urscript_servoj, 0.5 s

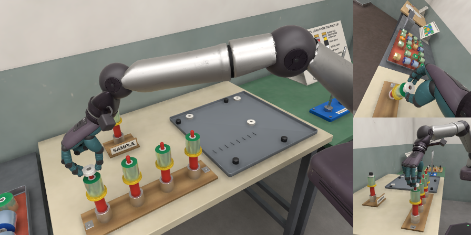R joints -76 58 0 39 11 48 -18, 205 740 200, -1 0 -100, 2 100 0, 27, tips 15 23 124, 24 65 125, 6 66 125, -10 43 56, -22 42 51. Torso joints 629. Base. Camera -308 597 628, 83 -14 -53, -21 -97 -7
servoj([-1.3178, 1.0111, 0.0075, 0.6783, 0.1913, 0.8320, -0.3143])
rq_move(183)
set_thumb([0.015, 0.023, 0.124])
set_index([0.024, 0.065, 0.125])
set_middle([0.006, 0.066, 0.125])
set_ring([-0.010, 0.043, 0.056])
set_little([-0.022, 0.042, 0.051])
set_torso([0.629])
set_base([0.000, 0.000, 0.0000])

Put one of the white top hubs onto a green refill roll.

servoj([-1.3177, 1.0200, 0.0113, 0.7011, 0.1922, 0.7999, -0.3197])
rq_move(223)
set_thumb([0.015, 0.032, 0.123])
set_index([0.023, 0.060, 0.124])
set_middle([0.006, 0.062, 0.123])
set_ring([-0.011, 0.043, 0.057])
